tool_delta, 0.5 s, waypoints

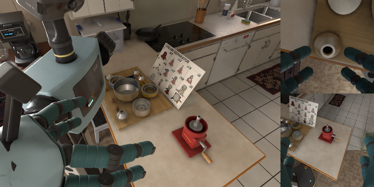R -52 203 131, 55 53 65, 78 -4 -63, 112, tips 19 -66 131, 19 66 131, -19 66 131, -19 -66 131. L -339 800 1042, 0 100 0, 65 0 -76, 45, tips 19 31 117, 19 -31 120, -19 -30 119, -19 30 119. Base. Camera 864, 0 69 72, 100 0 0

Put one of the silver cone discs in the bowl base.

R500500500500500500500 L503502522500500521505t500503500i500497497m500497498r500504498 B500500500
